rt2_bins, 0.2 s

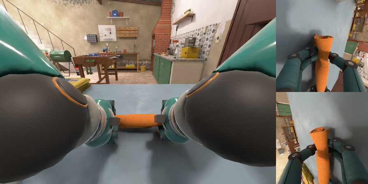R 445 -82 43, 75 -1 -66, -66 0 -75, 12, tips 0 -15 145, 12 14 146, -12 14 146. L 438 78 45, 76 -1 -65, 65 0 76, 17, tips 0 17 144, 12 -17 146, -12 -17 146. Base. Head 0 24. Camera 201 0 250, 91 0 -41, 0 -100 0

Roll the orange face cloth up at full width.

0 122 128 126 129 141 128 255 128 128 128 128 128 128 128 128 128 121 127 125 128 141 128 252 128 128 128 128 128 128 128 128 128 128 128 128 128 128
